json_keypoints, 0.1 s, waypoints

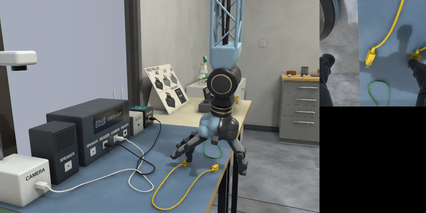R 522 -147 25, 5 -23 -97, 96 -25 11, 145, tips 0 -87 176, 30 125 157, 0 81 179, -30 125 157. Camera 603 678 382, 11 -97 -21, -99 -11 -1
{"arm": {"points": [516.2, -119.5, 141.2, 443.0, -127.0, 15.6, 601.6, -167.8, 33.6], "thumb": [0.0, -86.5, 175.8], "index": [30.3, 124.5, 157.1], "middle": [0.0, 81.5, 178.7], "ring": [-30.3, 124.9, 156.7]}}

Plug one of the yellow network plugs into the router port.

{"arm": {"points": [513.4, -118.2, 137.3, 438.7, -125.3, 12.4, 597.8, -166.2, 28.7], "thumb": [0.0, -85.9, 176.3], "index": [30.3, 125.0, 156.7], "middle": [0.0, 82.4, 178.7], "ring": [-30.3, 124.8, 156.9]}}
